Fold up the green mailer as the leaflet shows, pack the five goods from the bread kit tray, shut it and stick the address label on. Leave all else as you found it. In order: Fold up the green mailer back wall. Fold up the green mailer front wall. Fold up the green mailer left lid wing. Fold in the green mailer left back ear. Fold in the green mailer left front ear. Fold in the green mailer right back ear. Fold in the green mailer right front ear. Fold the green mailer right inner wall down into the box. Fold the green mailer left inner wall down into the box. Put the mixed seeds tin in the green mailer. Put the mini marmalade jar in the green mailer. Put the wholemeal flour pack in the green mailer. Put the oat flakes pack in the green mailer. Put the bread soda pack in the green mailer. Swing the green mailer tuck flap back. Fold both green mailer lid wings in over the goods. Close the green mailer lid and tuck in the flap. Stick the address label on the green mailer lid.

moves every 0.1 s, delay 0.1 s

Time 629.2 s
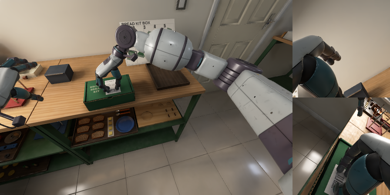C546 R454595360501600500405501470025t521535653i530580654m506579654e583564341 L383572344487562578510579439119t521514652i530371654m505370655e352604187

R501503501m499504501
R501499501m499505501
R501493502i500501500
R501486501t500499500m500504501 L500500500
R503481501500501500500t501498500i500501500m501500500
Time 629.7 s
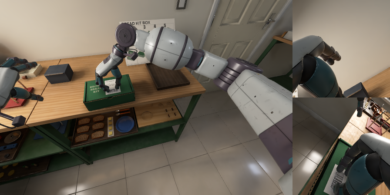C546 R454593360501600500405501470027t521535653i530581655m505584655e583563341 L383572343487562578510579439119t521514652i530371654m505370655e352604186

R505480502500501501500i500501500m501499499
R510483504499501502500t501495500i500504500m500502499
R514485506499501503500t500499500i500501500m500500499
R518486509499502504500t500496500i500504500m500503500
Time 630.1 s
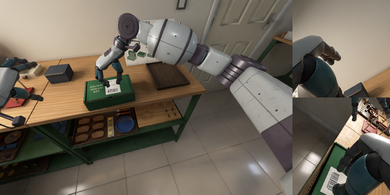C546 R458585361498600499404498472033t522531653i530584655m506585654e586561340 L383572343487562578510579439119t521514652i530371654m505370655e352604186

R519485510499502505500t500499500i500501500m500501500e521496494
R520485511498503505500t500496500i500505500m500504500
R520485511498503505500t500499500i500501500m500501500
R521488511498503505500t500496500i500504500m500503500
